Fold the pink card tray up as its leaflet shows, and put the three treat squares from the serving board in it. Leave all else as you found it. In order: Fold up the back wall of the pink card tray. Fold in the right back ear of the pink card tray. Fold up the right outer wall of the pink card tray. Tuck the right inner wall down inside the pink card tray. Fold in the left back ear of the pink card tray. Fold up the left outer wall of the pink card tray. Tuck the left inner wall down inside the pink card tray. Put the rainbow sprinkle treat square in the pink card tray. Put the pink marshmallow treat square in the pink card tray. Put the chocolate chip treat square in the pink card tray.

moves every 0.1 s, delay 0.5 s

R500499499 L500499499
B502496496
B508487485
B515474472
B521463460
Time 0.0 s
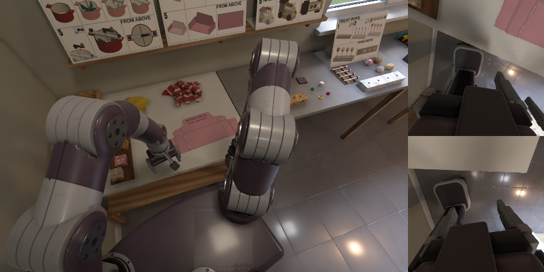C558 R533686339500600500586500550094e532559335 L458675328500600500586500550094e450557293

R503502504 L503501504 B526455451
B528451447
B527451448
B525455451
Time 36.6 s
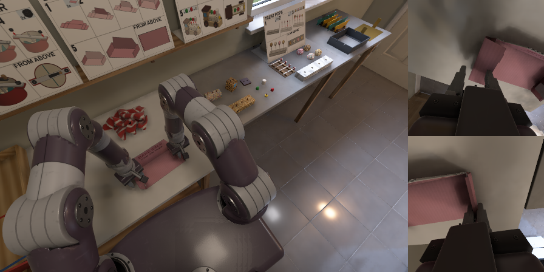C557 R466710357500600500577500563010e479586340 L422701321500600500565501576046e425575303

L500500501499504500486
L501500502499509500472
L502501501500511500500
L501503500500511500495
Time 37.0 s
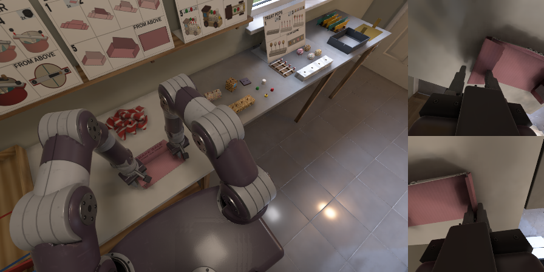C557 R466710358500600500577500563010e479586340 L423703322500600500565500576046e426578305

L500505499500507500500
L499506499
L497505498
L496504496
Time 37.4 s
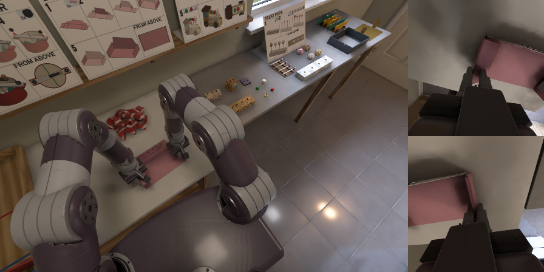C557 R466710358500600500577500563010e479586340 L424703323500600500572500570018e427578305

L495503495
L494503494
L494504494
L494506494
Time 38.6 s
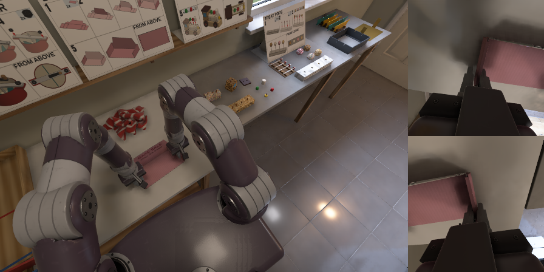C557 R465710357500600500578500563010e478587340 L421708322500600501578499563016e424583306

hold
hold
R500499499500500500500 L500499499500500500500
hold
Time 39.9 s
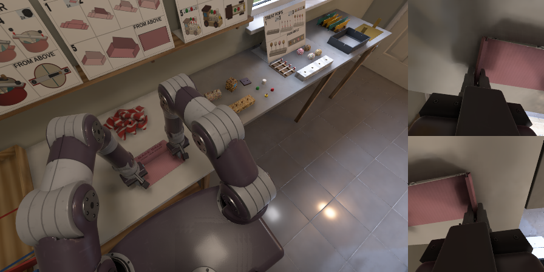C558 R466710357500600500578500563010e479586339 L423710322500600500578500563014e426584306

R503462500 L500463499500499500500
R506464501 L489469489500498500500
R509474504 L476482480500498500500
R515484509 L468493471499497500500
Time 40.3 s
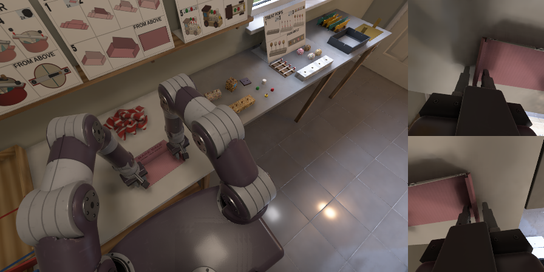C558 R466710357500600500578500563030e479586339 L423710322500600500578500563030e426584306

R521490513 L465500464499497500500
R525492513 L465502461500497500500
R526491512 L466501460500497500500
R526491511 L466500461500497500500
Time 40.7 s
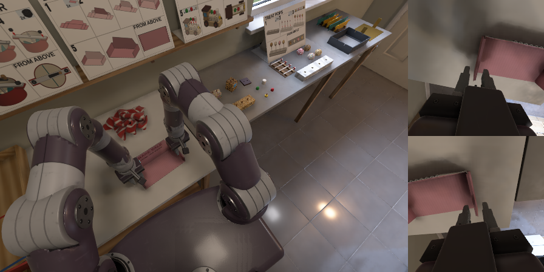C558 R467697358499600500578500563030e482575337 L421698321500600501577500564030e425573302

R525492512 L465500461500497500500
R525493512 L464501462500497500500
R525493512 L463501463499497500500
R525492512 L463500464499497500500
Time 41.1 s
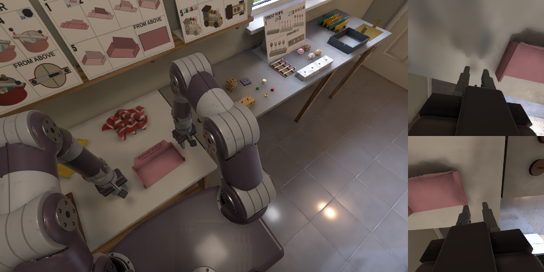C558 R476691363499600499578501563030e490570338 L406696306500600500574500567030e412570295

R523492511 L464499464500497500540
R519494508 L463499465500497500540
R513496506 L462500465500497500525
R507498503 L462500465500497500500
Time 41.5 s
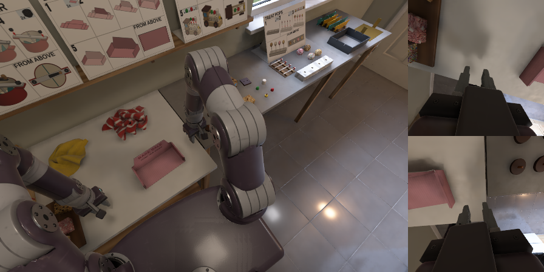C558 R487688368499600499578501563030e499567341 L391697289500600501571499571030e395570284

L464500468500497500500
L471499474500498500500
L479498482
L489498491500499501500
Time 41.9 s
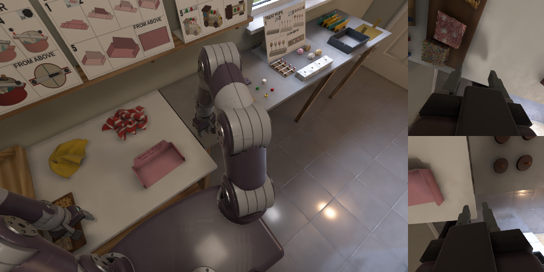C558 R497685373499600499578501563030e505566343 L376698274500600500568499574070e381571270

Le508502494
Le521506493
L502498499500500500500
L501499499
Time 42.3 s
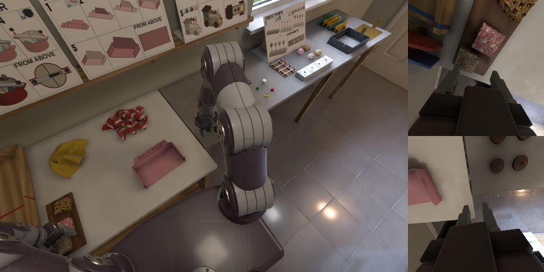C557 R499685374500600500578500563030e507566343 L362699260501600500565500576072e372572257

hold
L500501499500502500500
L500503500500509500500
L500505500500514500500
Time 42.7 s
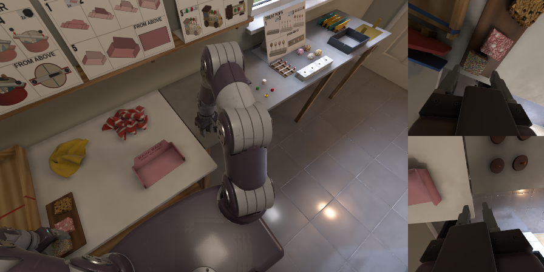C557 R499685374500600500578500563030e507566343 L359698258500600500564500577072e373573254

L499505500500516500500
L499505500500516500500
L499505499501514500500
L499506499501511500500
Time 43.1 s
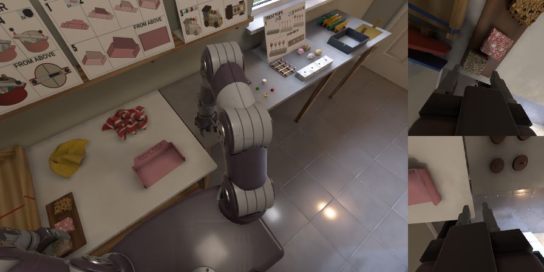C557 R499685374500600500578500563030e507566343 L359699258500600500565500576072e373573254

L499512499
L500518499500501501500
L501515500
L501509500
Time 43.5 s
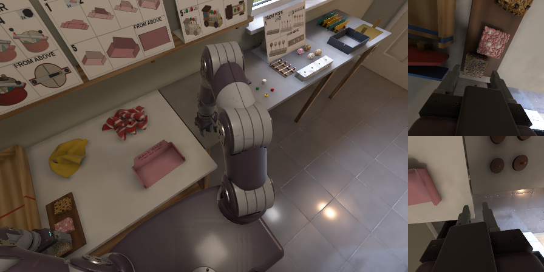C557 R499685374500600500578500563030e507566343 L358701258500600499581500559072e372575254

L501504499
L501500499500500500500
hold
L501499500500500500476
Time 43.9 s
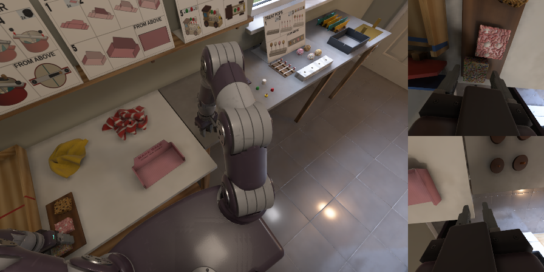C557 R499685374500600500578500563030e507566343 L357707258500600500586500550072e370581254

hold
hold
L500500499
hold
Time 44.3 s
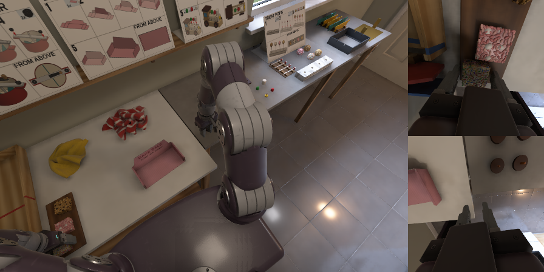C557 R499685374500600500578500563030e507566343 L358710258500600500587500550072e369583254

hold
L501486499
L502472500
L509464506500502500500
L517464515500505500500
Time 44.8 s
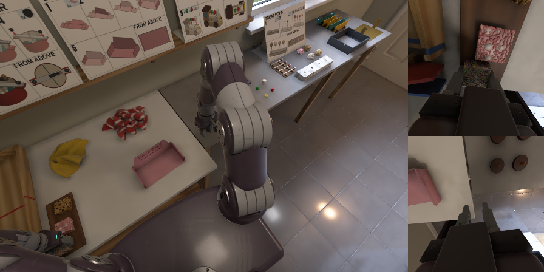C557 R499685374500600500578500563030e507566343 L358710258500600500587500550052e369584254

L526477525500510500500
L533492532500514499500
L537499535500515499500
L538500536500516499500
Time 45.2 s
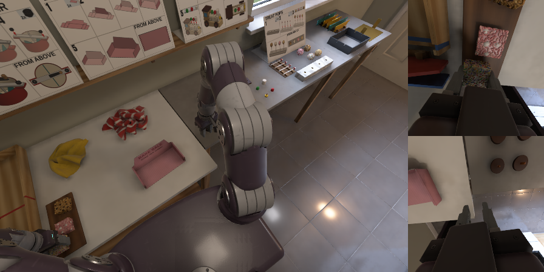C557 R499685374500600500578500563030e507566343 L358702258500600500587500550052e371578254

L538500536500517500500
Re500500501 L538501536500516500500e532502533
L538501535500516500500
L538500535500517500500
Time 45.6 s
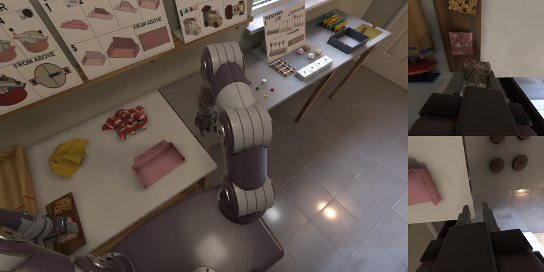C557 R499685374500600500578500563030e507566343 L370694270500600500594500535052e379568263

L537499537500516500500
L536500538500516500500
L536499539500516500500
L537499539500516500500
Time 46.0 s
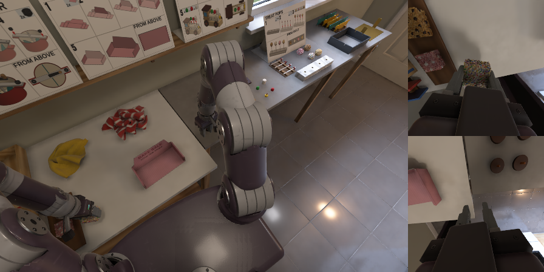C558 R499684374500600500578500563030e507565343 L387694286500600500599500511052e391567278

L537500537500517500500
L537501535500517500500
L537501535501516499500
L538500535501516499500
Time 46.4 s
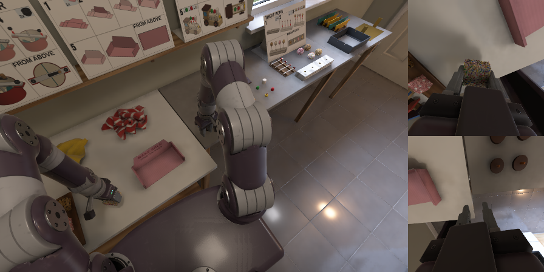C558 R499684374500600500578500563030e506565343 L403694301500600500599500486052e406568291

L539500535500516499500
L539500535500516499500
L538500535501516499500
L538500535501516499500
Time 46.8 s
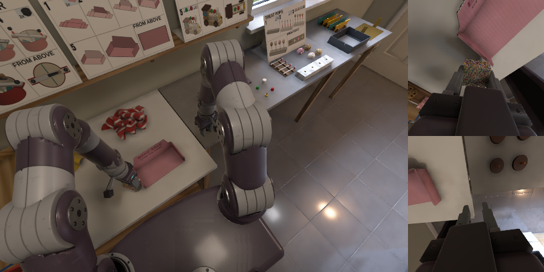C558 R499684374500600500578500563030e506565343 L419695318499600499593501462052e422570300

L538500536501516499500
L536500535501516499500
L529500528501511499500
L520500519
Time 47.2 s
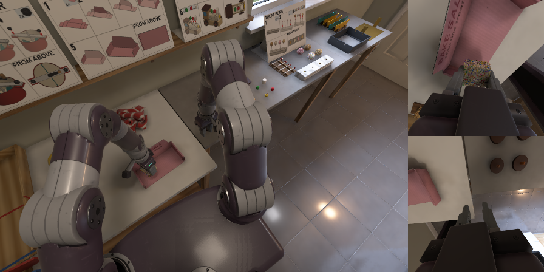C558 R499684374500600500578500563030e506565343 L435695334499600499581500441052e435573305

L510500510501501500500
hold
hold
L500499498
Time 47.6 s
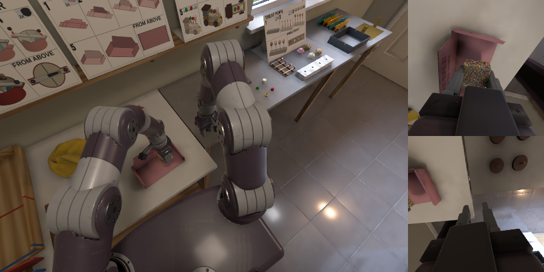C558 R498684374500600500578500563030e506565343 L451695349500600499565500424052e446580308

hold
hold
hold
L499499499
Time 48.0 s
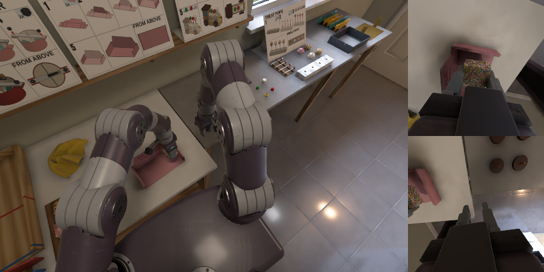C558 R498684374500600500578500563030e506565343 L455696353500600500563500423052e449584309

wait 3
L500512498
L500525498
L500529498
L500527498
L500519498
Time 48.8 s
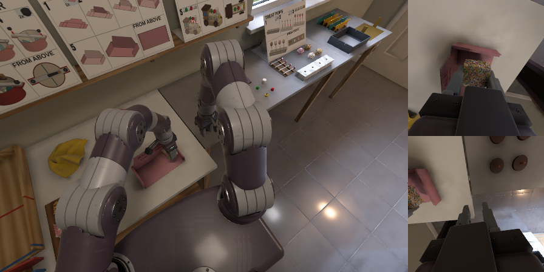C558 R498684374500600500578500563030e506565343 L455696353500600500563500423052e449584309

L500511498
L500505498
L500502499500500500515
L499501499500500500512
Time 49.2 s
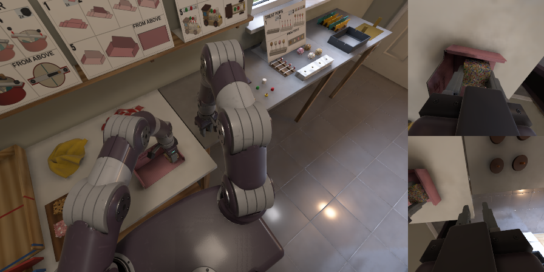C558 R498684374500600500578500563030e506565342 L455706353500600499563500423052e450591311

hold
hold
L500499499
hold
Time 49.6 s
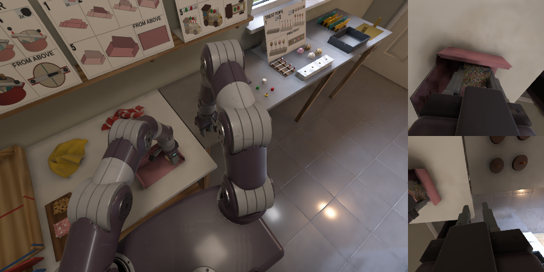C558 R498684374500600500578500563030e506565343 L455711353500600500563500423052e450597312

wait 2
L500491499
L500483498
L500476498
L498472497
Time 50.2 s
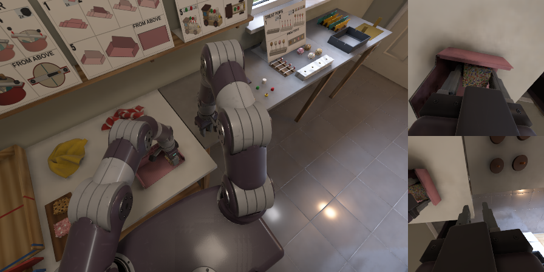C558 R498684374500600500578500563030e506565343 L455711353500600500563500423064e450597312

L491470490
L482473481
L473484472500501500500
L466495464
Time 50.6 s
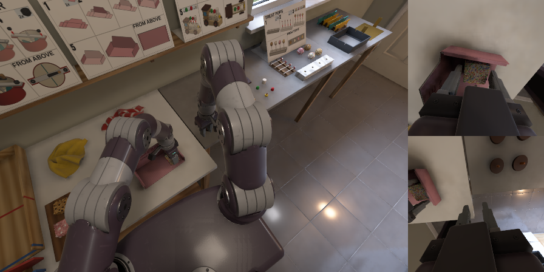C558 R498684374500600499578500563030e506565342 L455707352500600500563500423064e450594312

L464499461
L464499459499501500500
L463500459
L462500461
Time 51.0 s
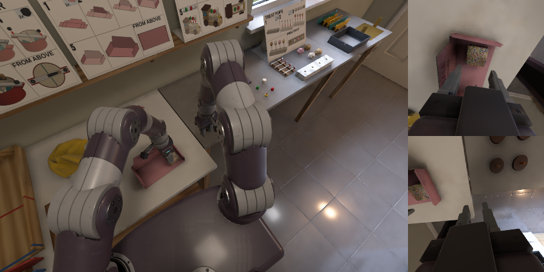C558 R498684374500600499578501563030e506565343 L450695347500600501563501423064e447581308

L460500462
L459501464
L458501467500501500500
L456501468
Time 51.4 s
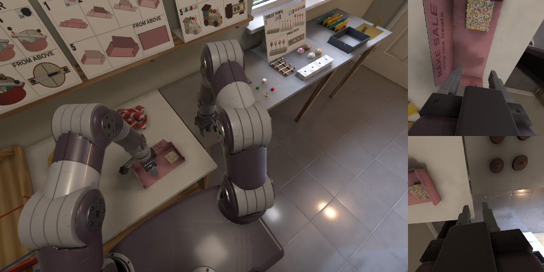C558 R499684374500600499578501563030e506565343 L434694330500600500562500422064e437573304

L455502468499501501500
L454503468
L455502468
L455500469
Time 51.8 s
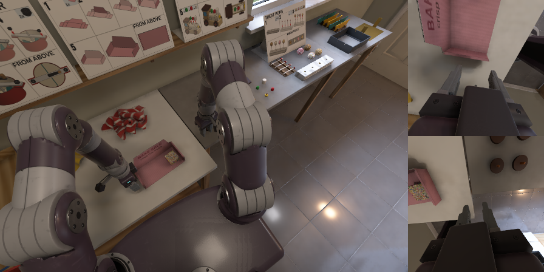C558 R499684374500600499578501563030e506565343 L416695315501600500562500421064e423570299

L455500470500501500500
L454500471500501501508
L454501471500501501500
L455502470
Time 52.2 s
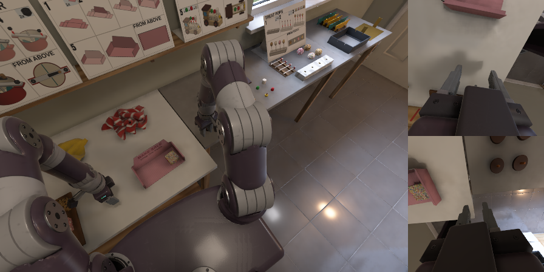C558 R499684374500600500578500563030e507565343 L397696302501600500561500420064e406570291

L456502470
L458501471
L466501476
L475501483
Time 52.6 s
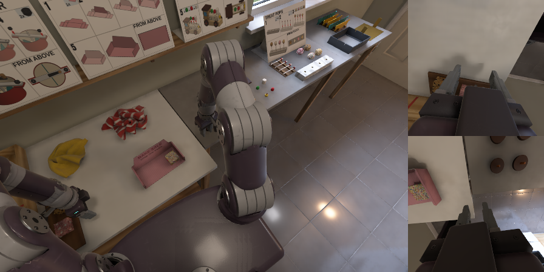C558 R499684374500600500578500563030e507565343 L377696289501600500560500420072e391570280

L487500491
L496499497
hold
hold
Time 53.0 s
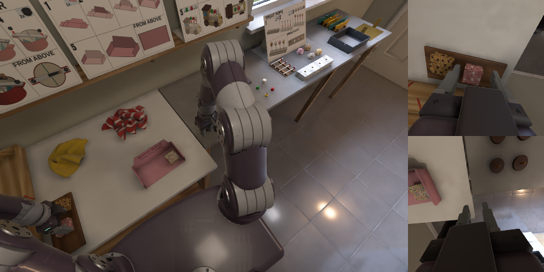C558 R499684374500600500578500563030e507565343 L358697277501600501559500419072e380573267

hold
L501499499500501500500
L500505499
L498514499500501500500
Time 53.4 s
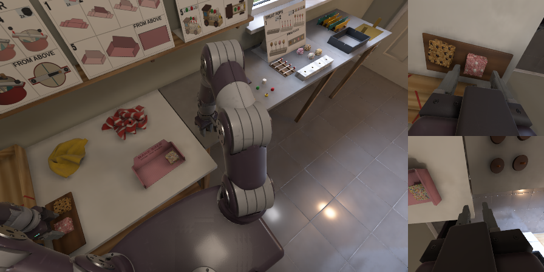C558 R499684374500600500578500563030e507565343 L353697274501600500559500419072e376575263

L499520499500502500500
L500521499
L501517499500500501500
L501510499
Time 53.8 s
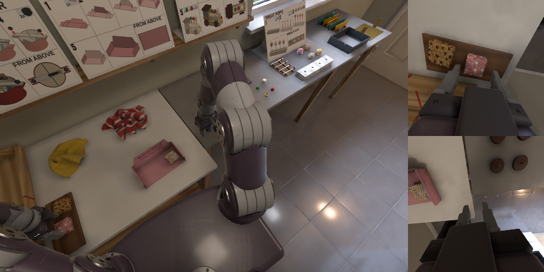C558 R499684374500600500578500563030e507565343 L353697274500600500559500419072e376575264

L501505500
hold
hold
hold
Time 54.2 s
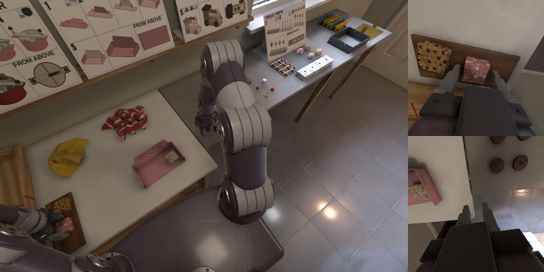C558 R499684374500600500578500563030e507565343 L353706274501600500557499418072e374582264

L500499499500500500477
hold
hold
hold
hold
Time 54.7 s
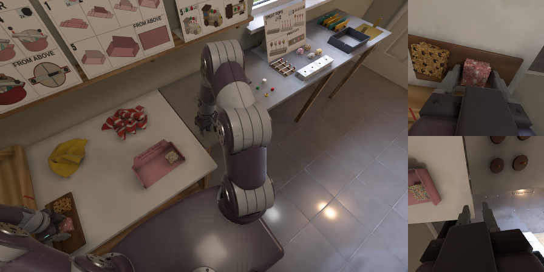C558 R499684374500600500578500563030e507565343 L353709274500600500557500418072e373585265

L501500500500500500496
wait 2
L500487499
L501473500
L508464506
L518463512
L531476520500499500500
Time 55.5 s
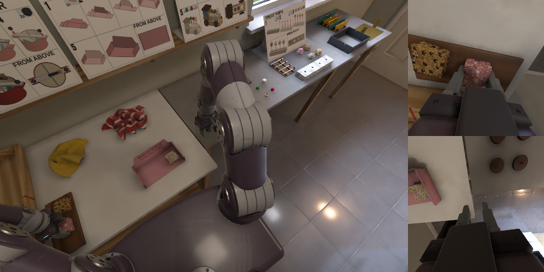C557 R499684374500600500578500563030e507565343 L353709274500600500557500418052e373585265

L540491526
L543498528
L543499529501499499500
L543499529
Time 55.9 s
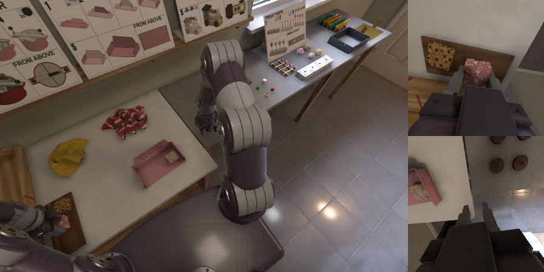C557 R499684374500600500578500563030e507565343 L355697276500600500557500418052e377576265

L543499529500499499500
L543500529
L544500528501499499500
L544500528501499499500
